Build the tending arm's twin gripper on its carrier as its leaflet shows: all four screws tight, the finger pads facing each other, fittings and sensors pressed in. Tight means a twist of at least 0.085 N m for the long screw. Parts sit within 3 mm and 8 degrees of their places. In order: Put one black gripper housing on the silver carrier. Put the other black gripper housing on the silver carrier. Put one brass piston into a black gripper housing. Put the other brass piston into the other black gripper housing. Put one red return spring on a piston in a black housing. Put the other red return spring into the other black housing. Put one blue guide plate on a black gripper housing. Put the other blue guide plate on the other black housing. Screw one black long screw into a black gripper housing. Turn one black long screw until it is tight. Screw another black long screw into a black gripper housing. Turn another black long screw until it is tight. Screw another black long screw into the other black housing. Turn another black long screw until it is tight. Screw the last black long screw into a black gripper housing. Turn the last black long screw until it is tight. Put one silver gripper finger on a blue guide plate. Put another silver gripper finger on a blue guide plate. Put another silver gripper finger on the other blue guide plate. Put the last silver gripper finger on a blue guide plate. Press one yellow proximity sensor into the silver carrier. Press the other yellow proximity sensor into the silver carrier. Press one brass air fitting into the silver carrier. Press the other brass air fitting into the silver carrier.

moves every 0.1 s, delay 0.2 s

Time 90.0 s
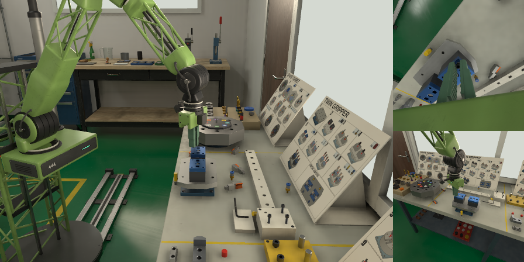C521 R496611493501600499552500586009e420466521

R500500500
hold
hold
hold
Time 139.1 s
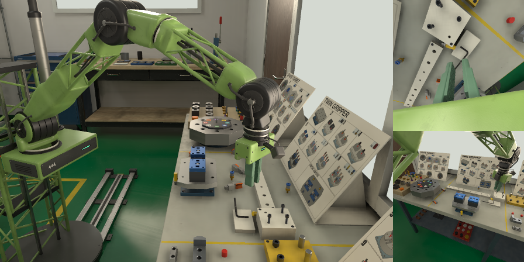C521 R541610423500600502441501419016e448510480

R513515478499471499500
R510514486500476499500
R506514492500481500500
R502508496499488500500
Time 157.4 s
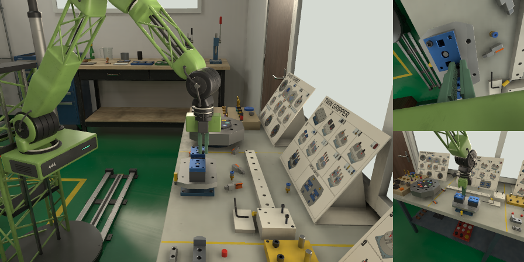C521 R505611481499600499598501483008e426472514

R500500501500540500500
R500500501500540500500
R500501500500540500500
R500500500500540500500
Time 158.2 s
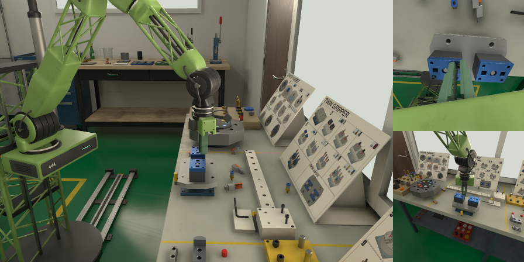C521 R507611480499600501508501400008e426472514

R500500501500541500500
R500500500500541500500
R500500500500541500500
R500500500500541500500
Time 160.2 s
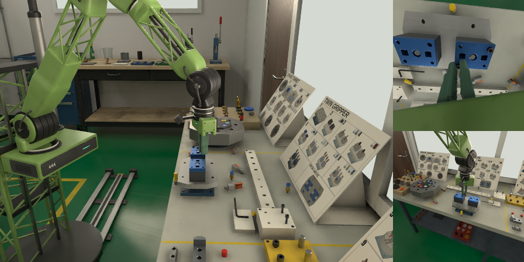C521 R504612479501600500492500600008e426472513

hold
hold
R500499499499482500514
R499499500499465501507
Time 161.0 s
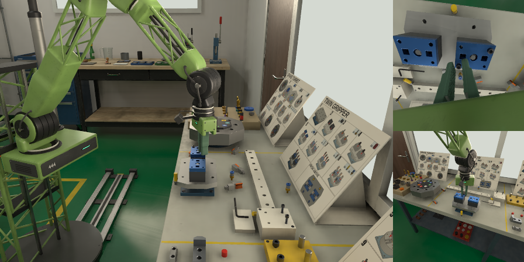C521 R505611478501600499453501588015e426472514

R500500500500460500500
R500499499500461500500
R500499500500461500500
R500501500500461500500
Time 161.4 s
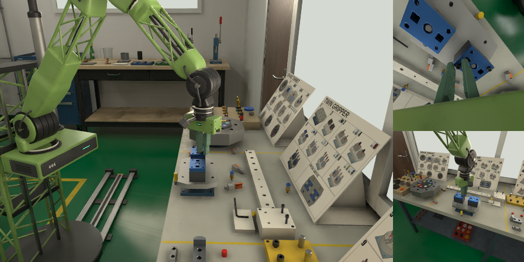C521 R505611478501600500410501544015e426472514

R500500500500461500500
R500500500500461500500
R500500501500461500500
R499500501500462500500
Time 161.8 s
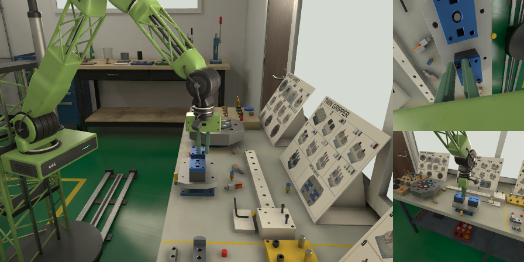C521 R506611478501600500402501478015e426472514

R500500500500462500500
R500500500500461500500
R500500500500461500500
R500500500500461500500
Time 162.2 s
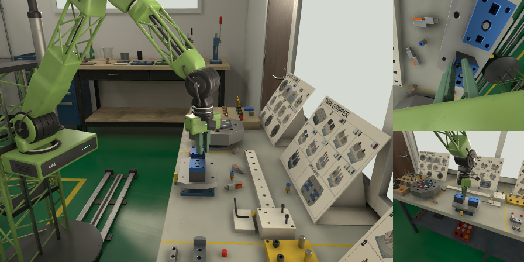C521 R507611479501600501426501433015e425472514

R500500500500461500500
R500500500500461500500
R500500500500461500500
R500500500500461500500
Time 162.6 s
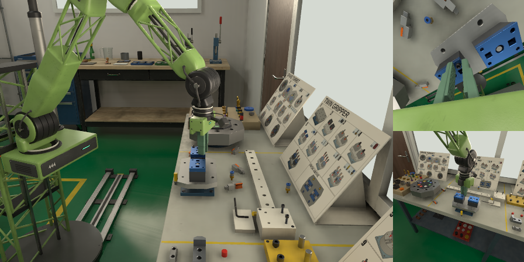C521 R507611480500600501484501401015e425472514

R500500500500461500500
R500500499500461500500
R500500499500460500500
R500500500500459500500
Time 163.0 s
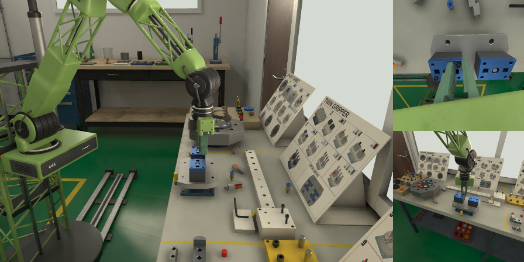C521 R507611481499600501543501410015e425472513

R500500501499459500500
R500500500499459500500
R500500500500459500500
R500500500500459500500
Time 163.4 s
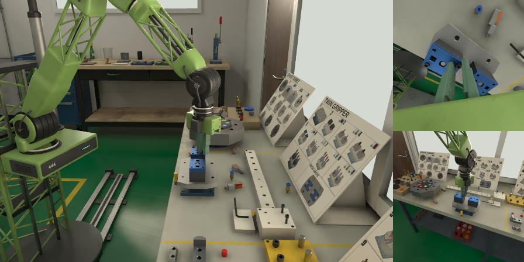C521 R506611481499600500588501453015e426472514

R500500500500459500500
R500500500500460500500
R500500500500460500500
R500500500500459500500
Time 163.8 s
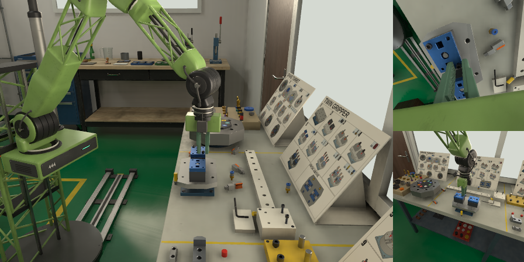C521 R505611481499600500600501505015e426472514

R500500500500459500500
R500500500500459500500
R500500500500464500500
R500500500500480500500
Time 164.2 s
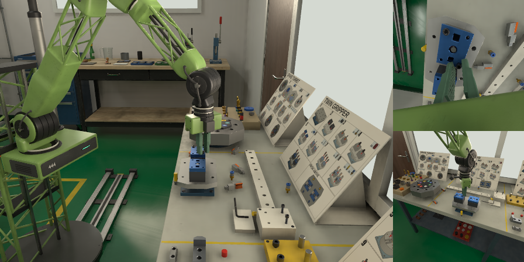C521 R504611481499600499578501563015e426472514

hold
hold
R500500500500518500485
R500501500500535500500
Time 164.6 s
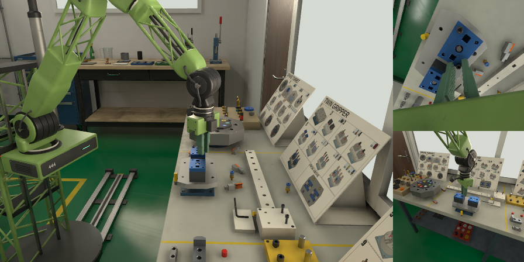C521 R504611480500600499568501573015e426472514

R500501500500541500500
R500501500500541500500
R500501500500541500500
R500501500500541500500
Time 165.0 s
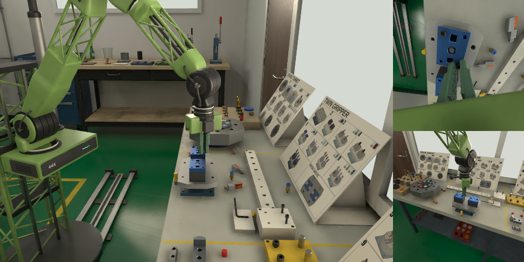C521 R505611481499600499596501528009e426472514

R500501500500541500500
R500501499500540500500
R500501499500540500500
R500501499500541500500
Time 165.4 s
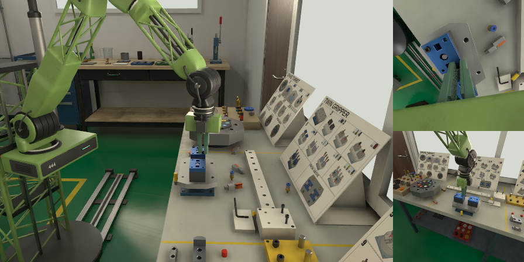C521 R506611481499600500591501459008e426472514

R500501500500541500500
R500501500500541500500
R500501500500541500500
R500501500500541500500
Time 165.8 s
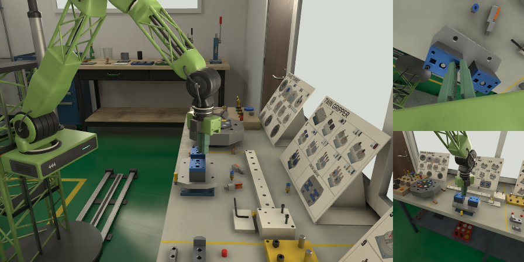C521 R507611481499600501550501413008e426472514

R500501500500540500500
R500501500500539500500
R500500500500539500500
R500500500500539500500
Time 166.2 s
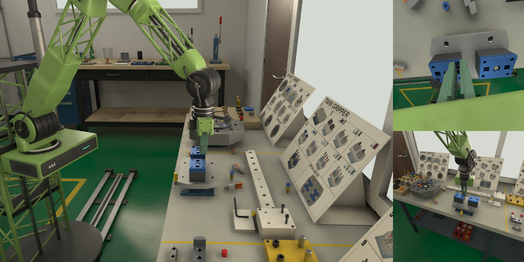C521 R507611480500600501498501400008e426472514

R500500500500538500500
R500500500500538500500
R500500500500539500500
R500500500500539500500
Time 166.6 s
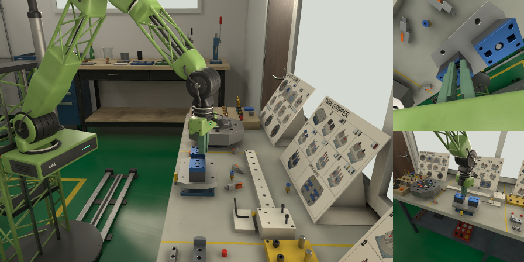C521 R507611479500600501443501418008e426472514

R500500500500539500500
R500500500500539500500
R500500500500539500500
R500500500500539500500
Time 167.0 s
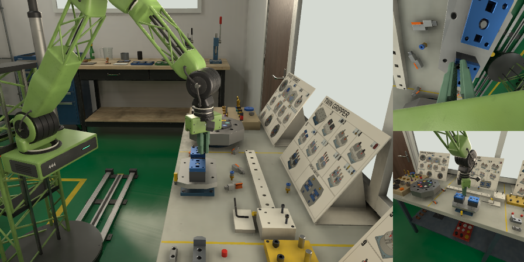C521 R507611478501600501406501465008e426472514

R501500500500539500500
R501500500500538500500
R501500501500539500500
R500500501500540500500
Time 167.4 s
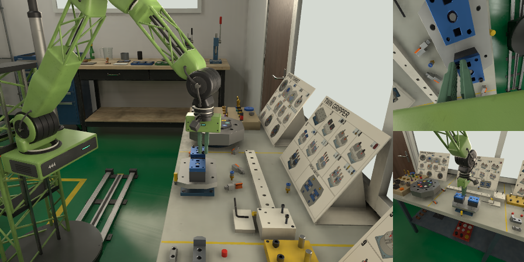C521 R506612478501600500405501531008e426472514

R500500500500540500500
R500500500500541500500
R501500500500541500500
R500500500500541500500
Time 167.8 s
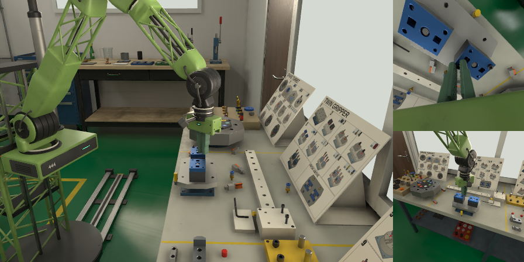C521 R505612478501600499441501581008e426472514

R500500500500541500500
R500499500500541500500
R500499500500534500500
R500499500500518500500
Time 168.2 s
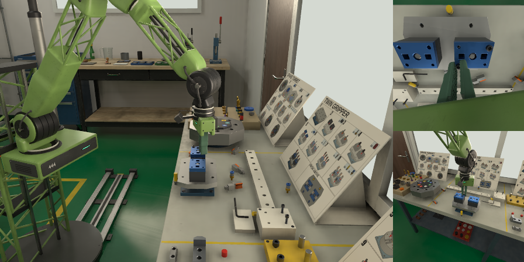C521 R504612479500600499498501600008e426472514

hold
hold
hold
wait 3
R500498500
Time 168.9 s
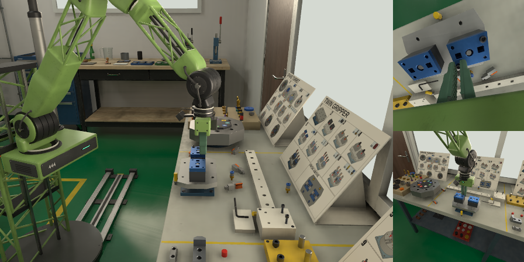C521 R504612479500600499508501600008e426472514

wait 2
R500498500500484500515
R500498500500467499507
R500498500500461499500
R500500500500461500500
R501501500500461500500
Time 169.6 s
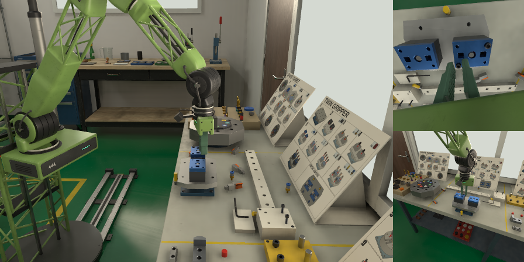C521 R504611479501600499461501592016e425472514

R500500500500461500500
R500500500500461500500
R500500500500461500500
R500500500500461500500
